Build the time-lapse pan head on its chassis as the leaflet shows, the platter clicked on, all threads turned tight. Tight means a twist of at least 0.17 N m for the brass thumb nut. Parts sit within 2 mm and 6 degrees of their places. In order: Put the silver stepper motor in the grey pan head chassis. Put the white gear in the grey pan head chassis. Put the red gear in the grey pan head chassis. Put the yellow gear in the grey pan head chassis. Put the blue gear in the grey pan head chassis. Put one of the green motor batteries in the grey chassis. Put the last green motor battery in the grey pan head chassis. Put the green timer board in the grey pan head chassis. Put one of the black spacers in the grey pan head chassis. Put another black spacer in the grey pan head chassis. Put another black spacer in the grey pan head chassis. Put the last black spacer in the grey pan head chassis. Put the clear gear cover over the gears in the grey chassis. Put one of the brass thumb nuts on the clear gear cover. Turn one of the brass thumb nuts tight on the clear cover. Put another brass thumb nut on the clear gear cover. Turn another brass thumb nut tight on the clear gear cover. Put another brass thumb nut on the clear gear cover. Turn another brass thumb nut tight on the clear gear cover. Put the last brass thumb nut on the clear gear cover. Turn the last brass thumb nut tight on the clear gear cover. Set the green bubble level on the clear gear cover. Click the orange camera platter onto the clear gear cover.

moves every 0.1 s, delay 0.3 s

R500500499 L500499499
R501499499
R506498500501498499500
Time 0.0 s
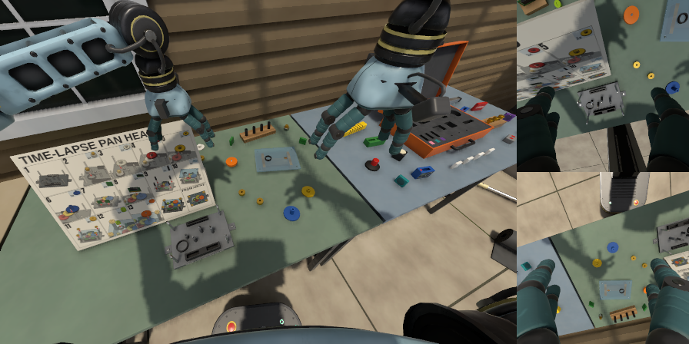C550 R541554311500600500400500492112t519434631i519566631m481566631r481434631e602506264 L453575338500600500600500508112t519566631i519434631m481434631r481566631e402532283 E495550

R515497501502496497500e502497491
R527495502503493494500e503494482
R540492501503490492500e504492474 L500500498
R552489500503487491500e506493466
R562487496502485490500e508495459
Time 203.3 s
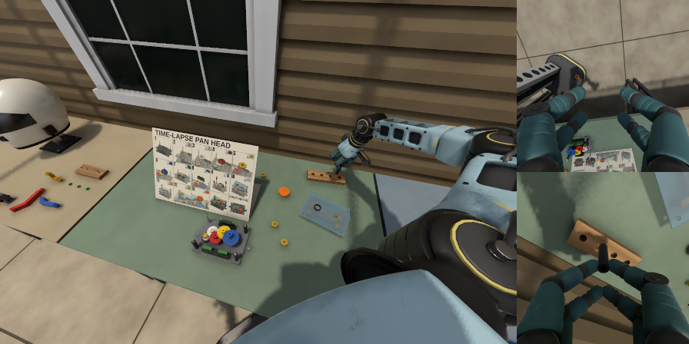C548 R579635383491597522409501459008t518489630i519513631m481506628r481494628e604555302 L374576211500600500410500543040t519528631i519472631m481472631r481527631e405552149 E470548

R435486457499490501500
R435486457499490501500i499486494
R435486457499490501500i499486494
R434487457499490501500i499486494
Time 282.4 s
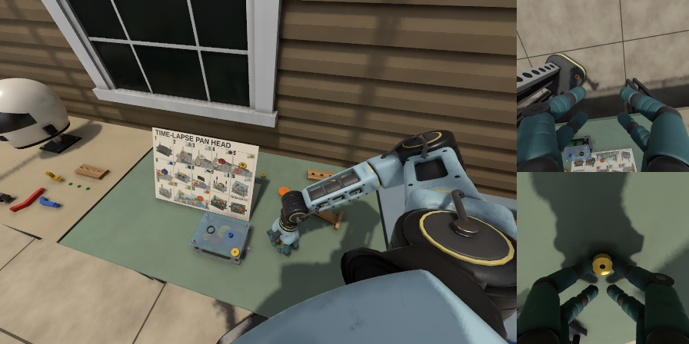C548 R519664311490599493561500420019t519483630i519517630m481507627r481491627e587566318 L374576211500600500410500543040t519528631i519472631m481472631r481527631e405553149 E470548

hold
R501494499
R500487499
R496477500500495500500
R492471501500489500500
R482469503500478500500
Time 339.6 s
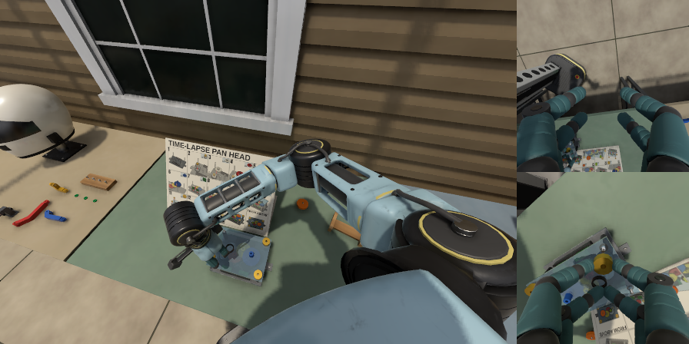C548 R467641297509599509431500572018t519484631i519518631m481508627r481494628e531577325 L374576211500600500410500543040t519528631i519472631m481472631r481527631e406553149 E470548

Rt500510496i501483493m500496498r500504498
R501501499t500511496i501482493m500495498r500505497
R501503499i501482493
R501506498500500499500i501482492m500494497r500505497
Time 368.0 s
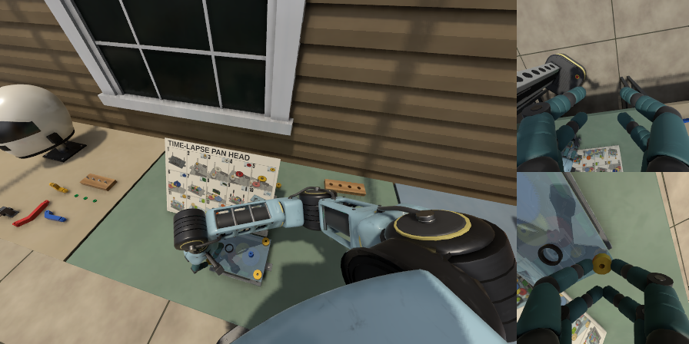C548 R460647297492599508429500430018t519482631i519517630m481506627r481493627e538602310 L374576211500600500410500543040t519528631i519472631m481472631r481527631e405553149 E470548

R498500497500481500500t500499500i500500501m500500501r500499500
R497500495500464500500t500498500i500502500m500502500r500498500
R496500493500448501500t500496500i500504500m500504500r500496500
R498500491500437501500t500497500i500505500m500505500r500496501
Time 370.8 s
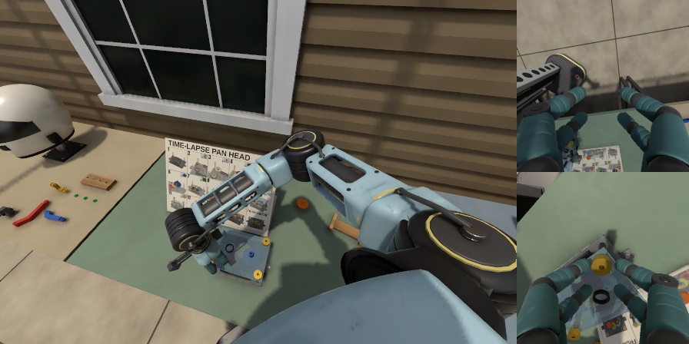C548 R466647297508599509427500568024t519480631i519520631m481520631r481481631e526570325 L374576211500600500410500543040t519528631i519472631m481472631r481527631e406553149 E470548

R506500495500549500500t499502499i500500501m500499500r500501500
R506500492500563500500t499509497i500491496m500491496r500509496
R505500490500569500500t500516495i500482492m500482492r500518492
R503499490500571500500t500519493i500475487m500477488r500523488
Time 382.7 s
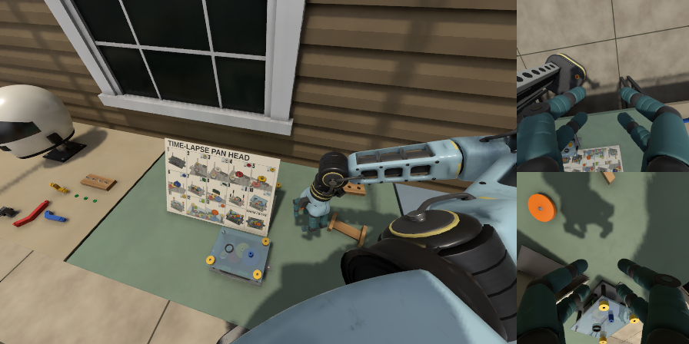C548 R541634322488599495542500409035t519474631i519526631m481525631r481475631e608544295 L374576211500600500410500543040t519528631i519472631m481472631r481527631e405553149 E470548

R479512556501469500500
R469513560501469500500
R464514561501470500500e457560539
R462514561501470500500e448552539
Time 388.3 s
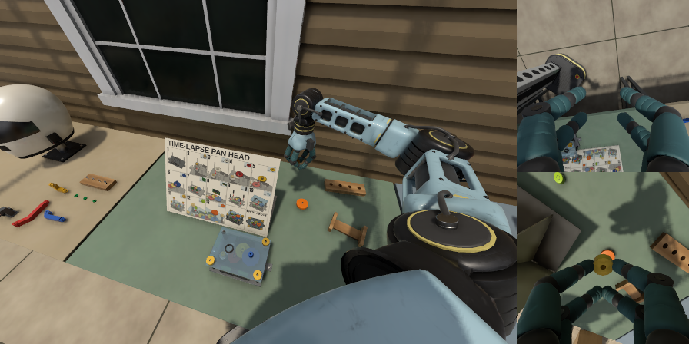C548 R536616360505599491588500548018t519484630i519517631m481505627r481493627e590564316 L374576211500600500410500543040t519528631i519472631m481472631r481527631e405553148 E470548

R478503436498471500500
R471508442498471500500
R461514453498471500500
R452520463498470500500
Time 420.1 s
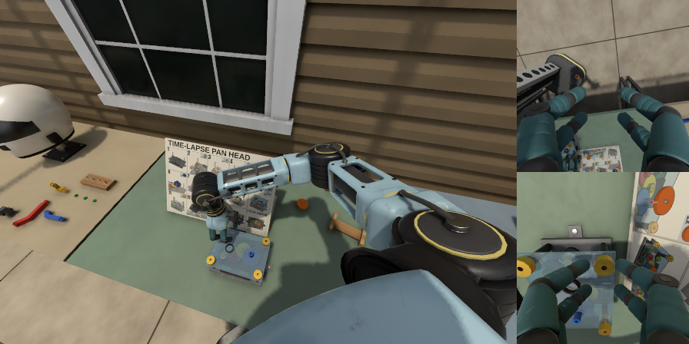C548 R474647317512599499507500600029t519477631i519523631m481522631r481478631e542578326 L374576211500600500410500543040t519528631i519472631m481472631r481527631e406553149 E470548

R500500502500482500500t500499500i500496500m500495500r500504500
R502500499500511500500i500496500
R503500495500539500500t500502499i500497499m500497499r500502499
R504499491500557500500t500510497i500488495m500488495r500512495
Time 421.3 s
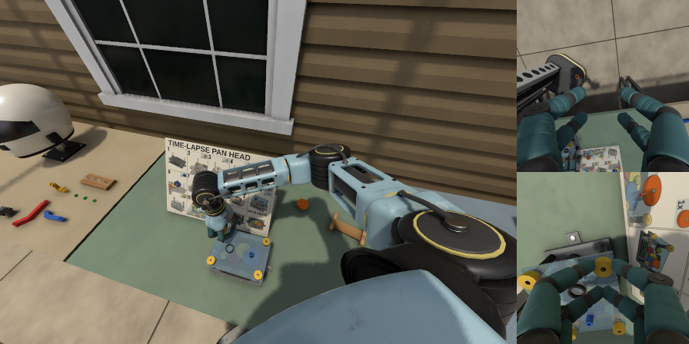C548 R473647315509599493564500577016t519484629i519517630m481506627r481495627e544582324 L374576211500600500410500543040t519528631i519472631m481472631r481527631e406553148 E470548

R491499495500572500500
R490499497500572500500
R490499499500572500500
R490499501500571500500
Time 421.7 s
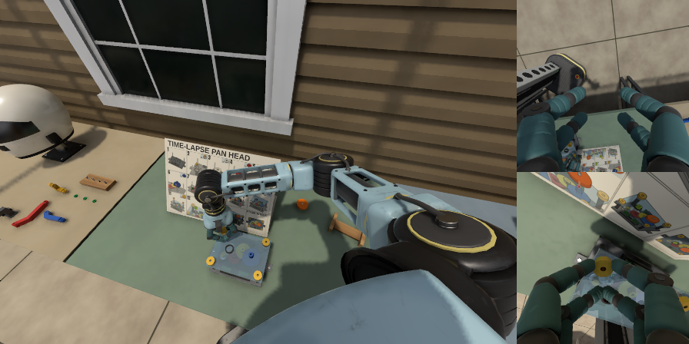C548 R470647313501599488600500504016t519484630i519517631m481505627r481495627e546587322 L374576211500600500410500543040t519528631i519472631m481472631r481527631e406553148 E470548

R491499502500562500500
R493499502500550501500
R494499500500531501500
R495499499500516501500
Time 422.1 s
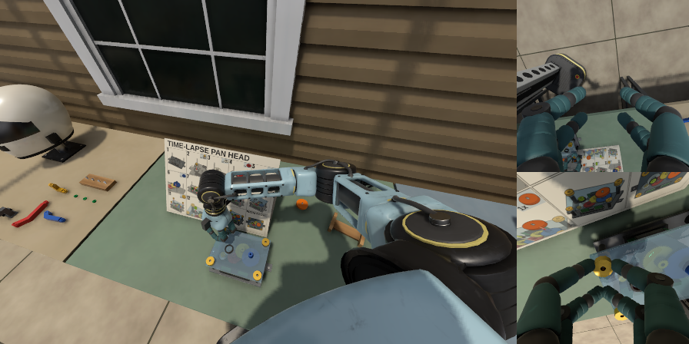C548 R466647315492599492564499423016t519484630i519517630m481505627r481495627e547591319 L374576211500600500410500543040t519528631i519472631m481472631r481527631e405553148 E470548

hold
hold
R496499497
hold
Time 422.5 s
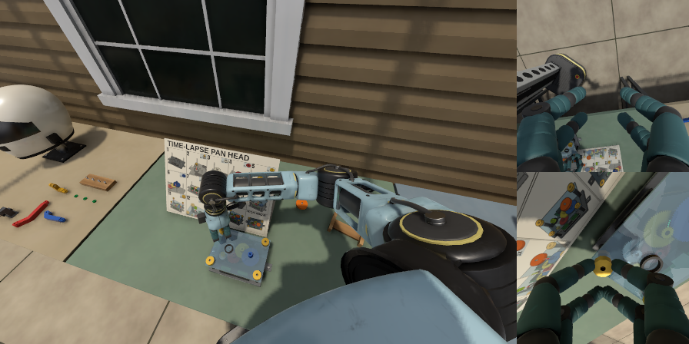C548 R466647316489599495541499409016t519484630i519517630m481505627r481495627e548592319 L374576211500600500410500543040t519528631i519472631m481472631r481527631e405553148 E470548

R496499496500495501500t499507498i500486495m500493497r500507497
R497500496500488501500t500501500i500501500m500499500r500499500
R498500494500478501500t500498500i500502500m500502500r500498500
R499500493500469501500t500496500i500504500m500504500r500496500
R501500494500465501500m500504500r500497500
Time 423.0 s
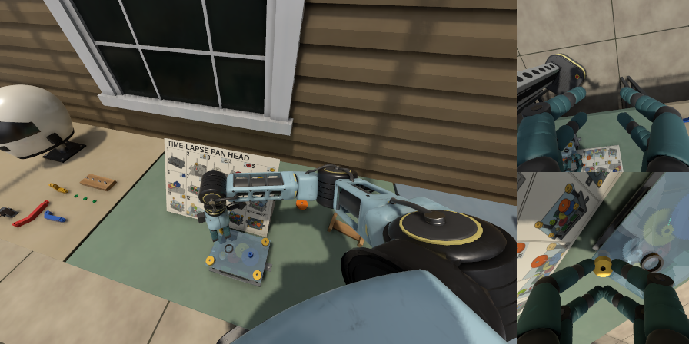C548 R466647316490599494545500410018t519483630i519518631m481506628r481494627e547592319 L374576211500600500410500543040t519528631i519472631m481472631r481527631e405553148 E470548

R503499496500468500500t500498500
R505499498500476500500t499503501m500506503r500495503
Rt499503501
R503500500500494500500t499503501r500496503
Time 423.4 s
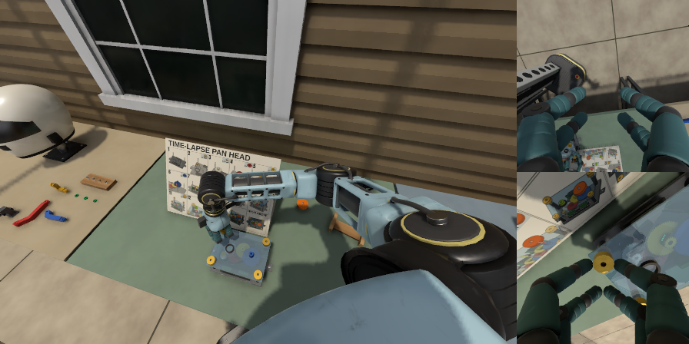C548 R466647314491599492570500429025t520480630i519521631m481509628r481490628e548590320 L374577211500600500410500543040t519528631i519472631m481472631r481527631e406553149 E470548

Rt499500500i500499500
Rt500505498i500491498m500493498r500506498
R501499499t500511496i500481494m500483493r500516493
Rt500518493i500473488m500474487r500526487
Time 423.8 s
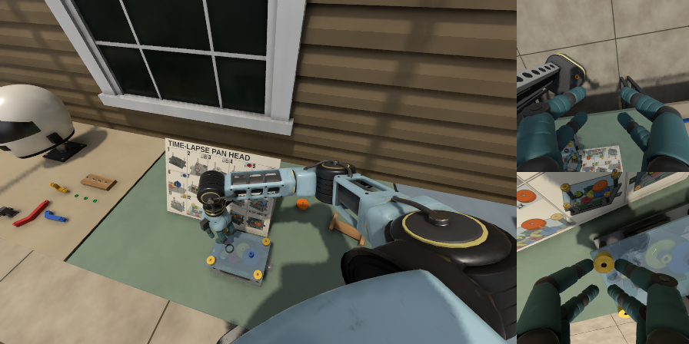C548 R467647314493599490581500441023t518482631i519521631m481514631r481486631e547590321 L374576211500600500410500543040t519528631i519472631m481472631r481527631e406553148 E470548

Rt500518492i500473487m500478488r500522488
Rt500518492i500473487
hold
R500499500500507500500
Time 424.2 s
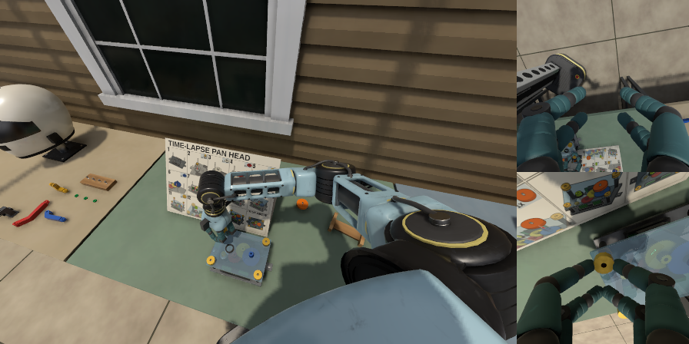C548 R467647314493599490581500441017t518484630i519518630m481505628r481495628e547590321 L374576211500600500410500543040t519528631i519472631m481472631r481527631e406553148 E470548

R499499501500519500500
R498499503500535500500
R497499505501551500500
R497499507501562500500
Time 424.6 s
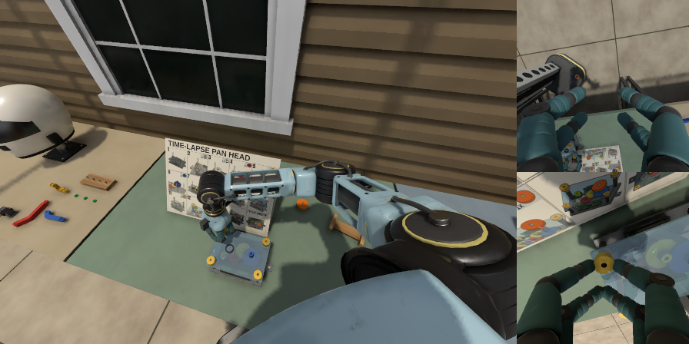C548 R466647314492599491573499432017t518485630i519518630m481505628r481495628e547590320 L374576211500600500410500543040t519528631i519472631m481472631r481527631e406553148 E470548

R498499508501568500500
R500499509501570500500
R502499509501571500500
R506500509500572499500
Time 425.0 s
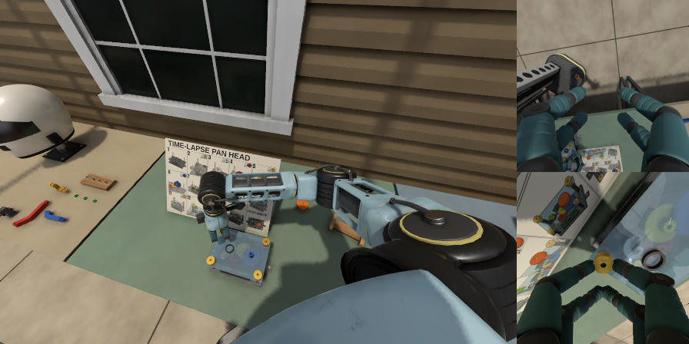C548 R465647316489599497522500402017t518485630i519518630m481505628r481495628e548593318 L374576211500600500410500543040t519528631i519472631m481472631r481527631e406553148 E470548

R510499507500572500500t501516493i500478489m500483490r500517490
R513499505500566499500
R514499501501556499500t502513495i500485493m500486493r500514493e495516485
R513499497500540499500t503511496i500487495m500488495r500512495e495512488
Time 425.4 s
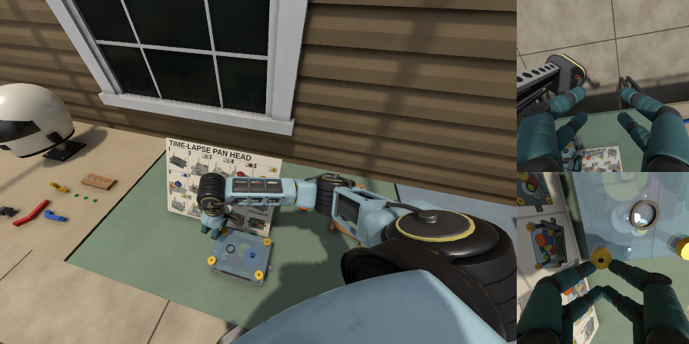C548 R465647320489599506444499417009t516486630i519511628m481505628r481495628e549598314 L375577211500600500410500543040t519528631i519472631m481472631r481527631e407553148 E470548

R510499493500523499500t503506498i500491497m500491497r500509497
Rt503502499i500497499m500495498r500505498
Rt503500500i500499500m500498499r500502499
Rt503500500i500500499m500499500r500501500
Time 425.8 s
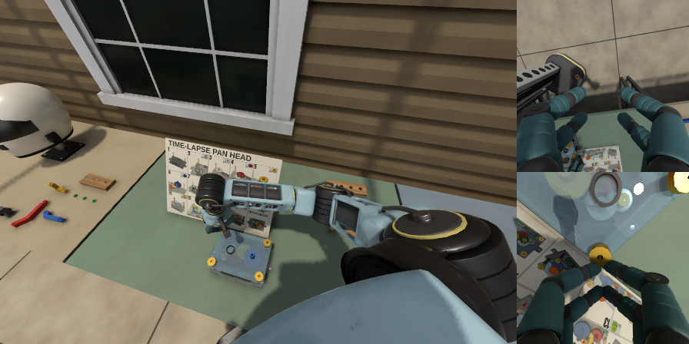C549 R467647322494599511410499457003t515491629i519510628m481506628r481494628e548602309 L375576210500600500410500543040t519528631i519472631m481472631r481527631e408553146 E470548

Rt502501500i500499500m500501501r500499501
R503501492499497499500t501501499i500499499
R501501493499487499500t500502499i500498500m500500499r500500499
R499502493499473500500t500502499i500499499m500500499r500500499
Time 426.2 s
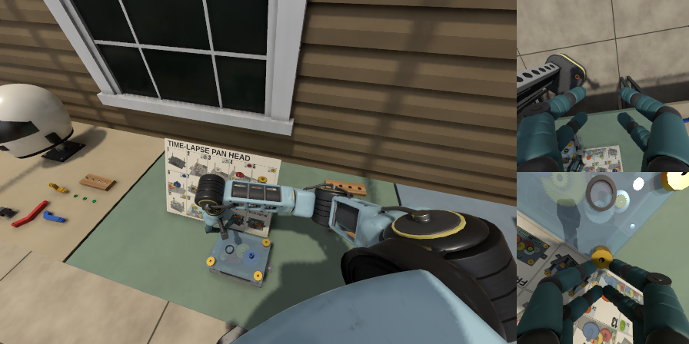C549 R468647322495599512408500460016t517484631i519516630m481507629r481493629e547602309 L374576210500600500410500543040t519528631i519472631m481472631r481527631e407553147 E470548

R496501493499456500500t500501499i500501499m500502499r500498499
R495501493499442500500t500499499i500503499m500505500r500495500
R495500492499433501500t501496499i500507500m500512501r500488501
R496500491499430501500i500507501m500512502r500488502
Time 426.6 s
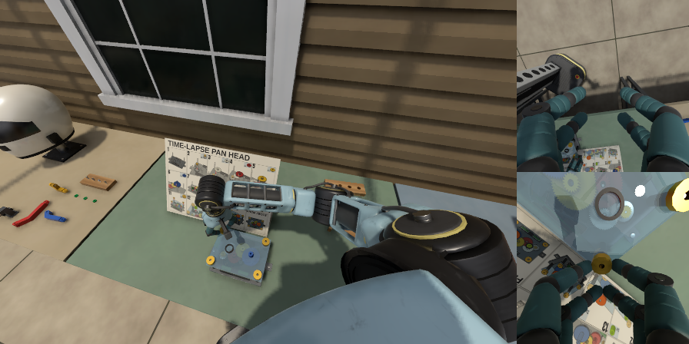C548 R466647321492599509427500432022t517480632i519518630m481508629r481491629e547601312 L374576211500600500410500543040t519528631i519472631m481472631r481527631e405553149 E470548

R499499490499430501500t502497500i500503501m500510502
R501499490499430501500t501500500i500500501r500494501
R504499490499430501500
R505499491500431501500t500504500i500495500m500496500r500504500
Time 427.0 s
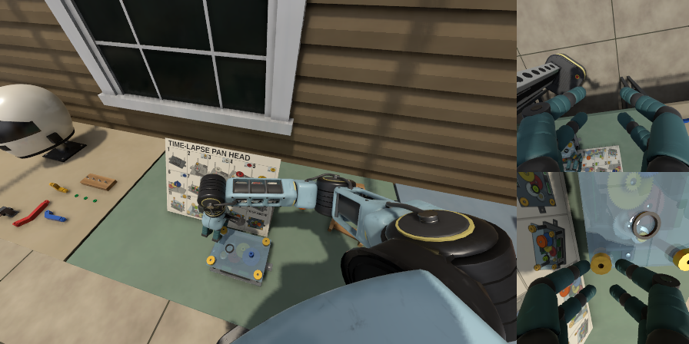C548 R465648318488599501488500401031t518477631i519524631m481519630r481481630e548596316 L374576211500600500410500543040t519528631i519472631m481472631r481527631e406553149 E470548

R506499493500440501500t500504500i500495500r500504500
R505499495499453500500t500504500i500495500m500495500
R503499498499482500500t500504500i500495500m500496500r500504500
R500500501500511500500t500504500i500500499
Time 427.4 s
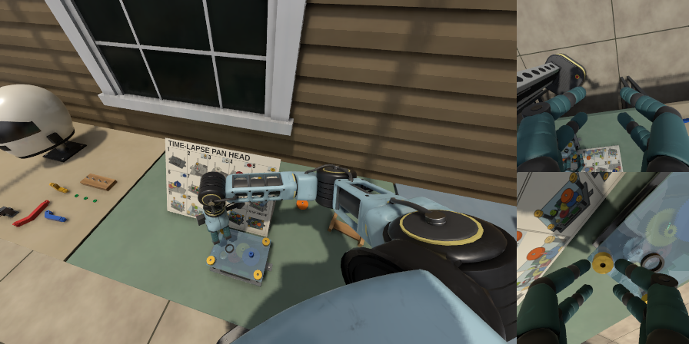C548 R466648315491599493562500422025t518479631i519520631m481519631r481481631e548591320 L374576211500600500410500543040t519528631i519472631m481472631r481527631e406553149 E470548

R498500505501538500500t500501500i500496499r500501500
R497500507501556500500t500507497i500485495m500488495r500511496
R498500508500566500500t500514493i500475489m500479489r500521490
R499500509500569500500t500518492i500471486m500475486r500525487
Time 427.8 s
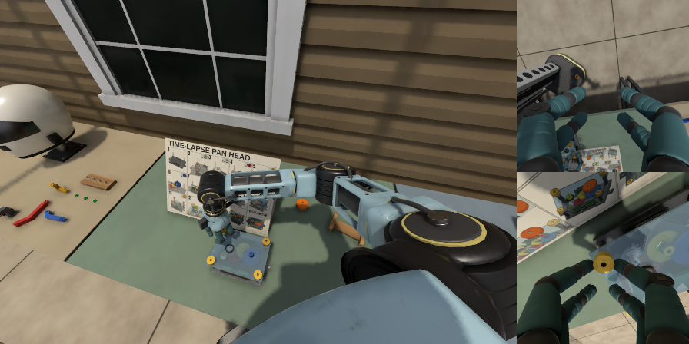C548 R466648315491599492563500423021t518482631i519520631m481515631r481484631e548591320 L374576211500600500410500543040t519528631i519472631m481472631r481527631e406553149 E470548

R501499509501570500500m500483490r500517490
R503499509501571500500t501516494i500474488m500486493r500514493
R507500508501571499500t501518492i500474487m500484491r500516491
R511500507501570499500
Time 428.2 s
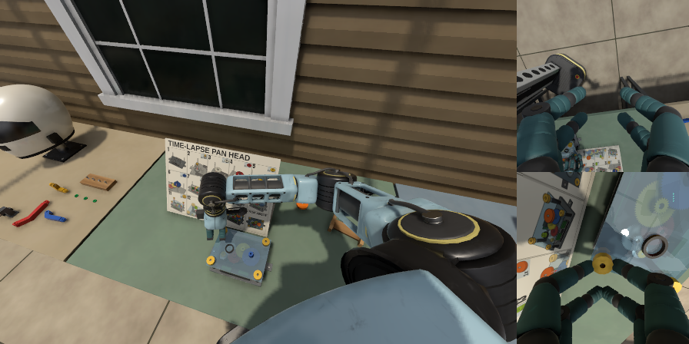C548 R465648318488599501492500400015t517484630i519515630m481505626r481494627e548595317 L374576211500600500410500543040t519528631i519472631m481472631r481527631e406553148 E470548

R513500503500561499500t502517493i500476487
R513499499500549499500i500477488m500483491r500517491
R512499495500531499500i500479489m500484492r500516492
Rt503509496i500485492m500488494r500512494
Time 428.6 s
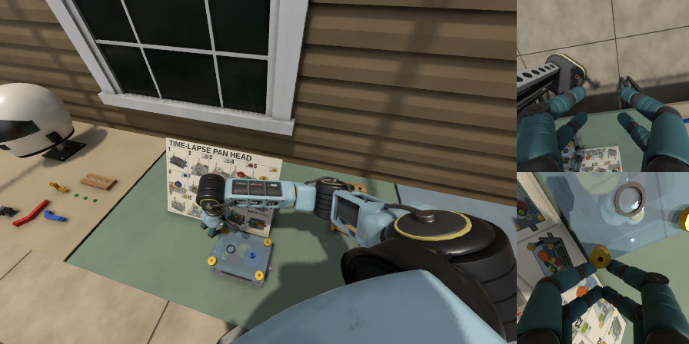C549 R466648321492599510423500436007t516487629i519511629m481505627r481494627e548600311 L375577210500600500410500543040t519528631i519472631m481472631r481527631e407553147 E470548

Rt503504498i500491496m500493497r500507497
R507499489499501499500t503501500i500495498m500497499r500503499
R506499489t503500500i500497499m500500501r500501500
Rt502501500i500498499m500502501r500499501
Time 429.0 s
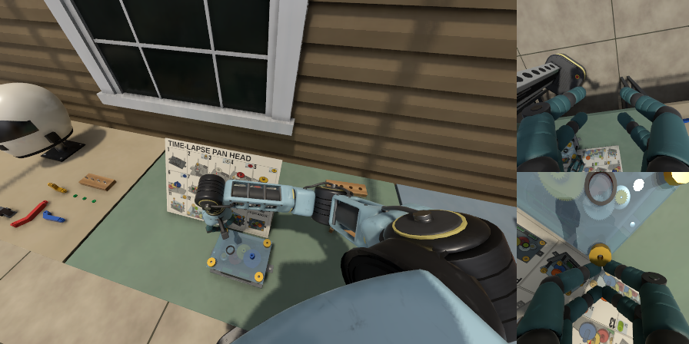C549 R468647322494599512409500459003t516490629i519509629m481505627r481493628e548601309 L375576210500600500410500543040t519528631i519472631m481472631r481527631e408553146 E470548

Rt500501499i500497499m500501500
Ri500497499m500499499r500501499
Rt500500499i500499499m500501499r500499499
Rt500499500i500501499m500503500r500496500
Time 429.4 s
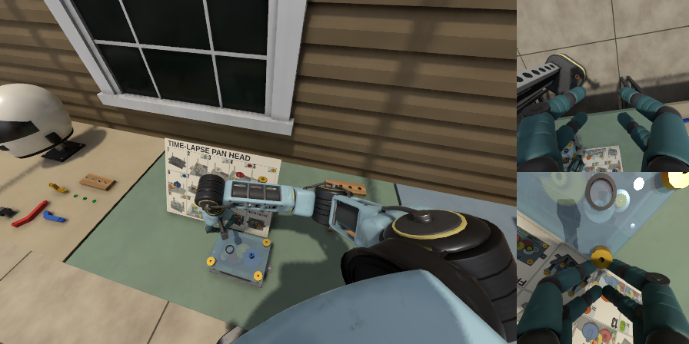C549 R468647322495599512408500460013t517485631i519514630m481507629r481492629e547601310 L374576210500600500410500543040t519528631i519472631m481472631r481527631e407553147 E470548

Rt501496499i500504499m500511501r500491501
Rt502496499i500506499m500512502r500489502
Rt502495499i500506500m500511502r500490502
Ri500504501m500508502
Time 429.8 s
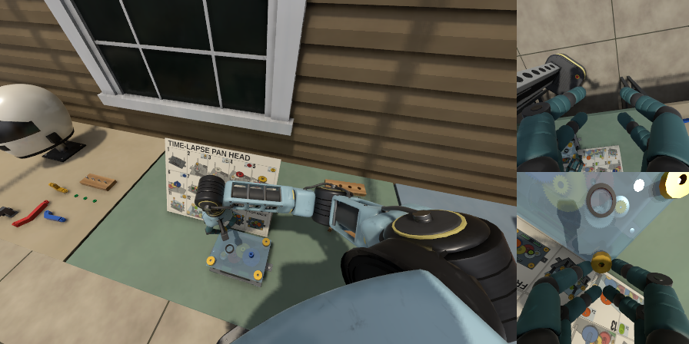C548 R468647322495599511409500459021t516480631i519518631m481510628r481488629e546602311 L374576211500600500410500543040t519528631i519472631m481472631r481527631e406553148 E470548

Rt501500501r500496501
hold
hold
Rr500499500
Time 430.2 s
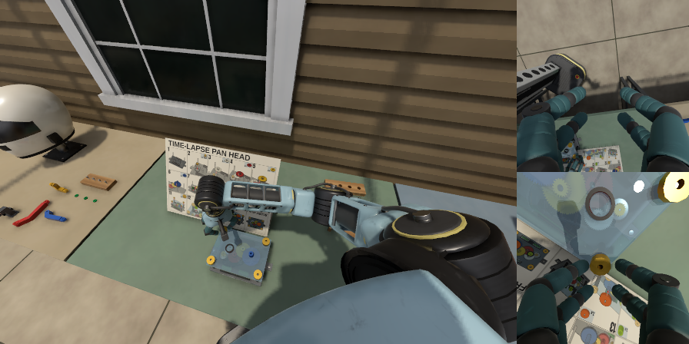C548 R468648322495599511409500459031t518476630i519523631m481521631r481479631e546602311 L374576211500600500410500543040t519528631i519472631m481472631r481527631e406553149 E470548

Rm500501500
hold
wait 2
R502494499
R501487499
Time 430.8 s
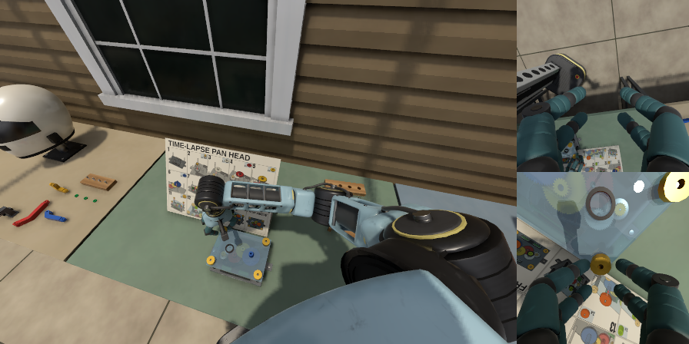C548 R468648322495599511409500459030t519477631i519523631m481523631r481478631e546602311 L374576211500600500410500543040t519528631i519472631m481472631r481527631e406553149 E470548

R501478499500496500500
R500474499500489500500t500498500i500501500m500502500r500498500
R498476499500477500500
R497483498500466500500
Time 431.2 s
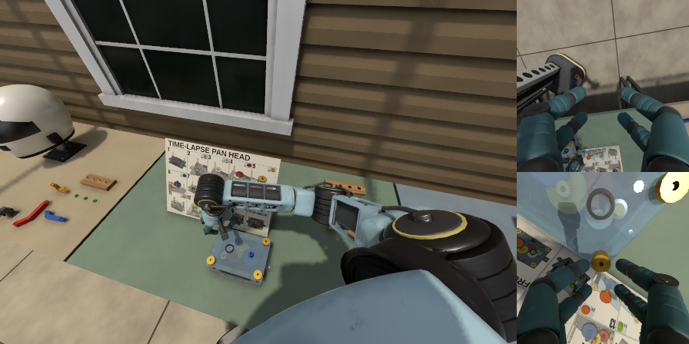C548 R467643321495599511410500457030t519477631i519523631m481523631r481478631e546601312 L374576211500600500410500543040t519528631i519472631m481472631r481527631e406553149 E470548

R497491496500456501500i500501500
R497497494499450501500
R497500493499446501500
R498501492499445500500
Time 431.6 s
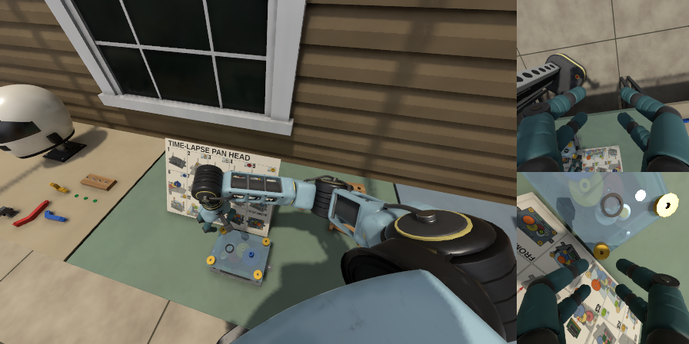C548 R466638321492599509428500430032t519475631i519524631m481524631r481476631e546597315 L374576211500600500410500543040t519528631i519472631m481472631r481527631e406553149 E470548

R500501492500445500500
R501501492500445500500
R502502492500445501500
R503501492499445501500
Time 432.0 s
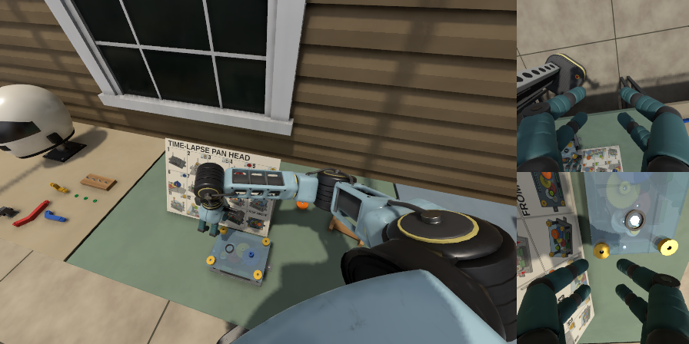C548 R465638318488599501491500400033t519475631i519524631m481525631r481476631e548593318 L374576211500600500410500543040t519528631i519472631m481472631r481527631e406553149 E470548

R505502493499445501500
R506501494500445500500
R507501494500444500500
R507501495500444500500
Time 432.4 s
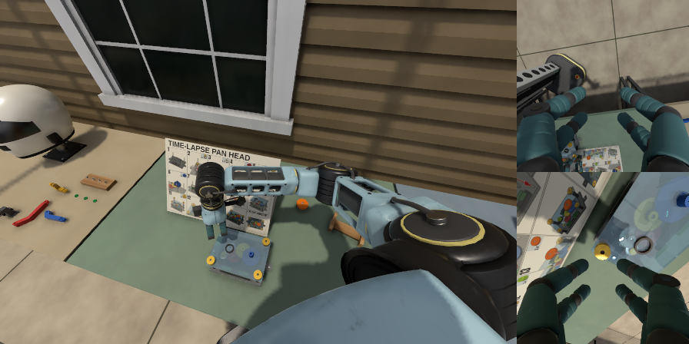C548 R466639315490599494553500415033t519475631i519524631m481525631r481476631e548590321 L374576211500600500410500543040t519528631i519472631m481472631r481527631e406553149 E470548

R508501496499445501500
R509502497499445501500
R509501498499448501500
R508501499500453500500
